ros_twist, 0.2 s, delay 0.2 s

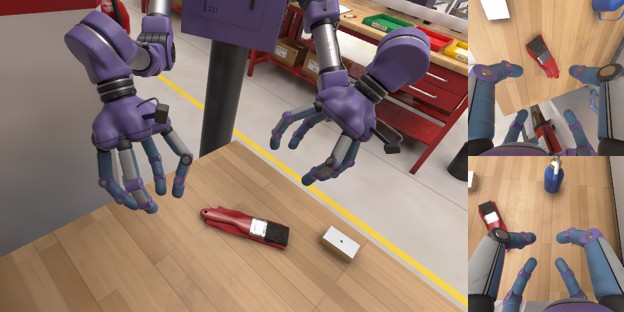R 808 11 1073, 34 46 -82, 32 -88 -36, 60, tips 0 -40 179, 40 0 179, 0 40 179, -40 0 179. L 636 277 1101, 23 -42 -88, 97 18 17, 120, tips 0 70 179, 70 0 179, 0 -70 179, -69 0 179. Camera 1151 152 1506, -76 -3 -65, -18 97 16

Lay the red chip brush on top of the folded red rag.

right_twist: {linear: {x: 0.000, y: 0.000, z: 0.000}, angular: {x: 0.00, y: 0.00, z: 0.00}}
right_gripper: {position: 0.060}
right_thumb: {thumb_x: 0.000, thumb_y: 0.000, thumb_z: 0.000}
right_index: {index_x: 0.000, index_y: 0.000, index_z: 0.000}
right_middle: {middle_x: 0.000, middle_y: 0.000, middle_z: 0.000}
right_ring: {ring_x: 0.000, ring_y: 0.000, ring_z: 0.000}
left_twist: {linear: {x: -0.001, y: -0.001, z: -0.001}, angular: {x: 0.00, y: 0.00, z: 0.00}}
left_gripper: {position: 0.120}
left_thumb: {thumb_x: 0.000, thumb_y: 0.000, thumb_z: 0.000}
left_index: {index_x: 0.000, index_y: 0.000, index_z: 0.000}
left_middle: {middle_x: 0.000, middle_y: 0.000, middle_z: 0.000}
left_ring: {ring_x: 0.000, ring_y: 0.000, ring_z: 0.000}
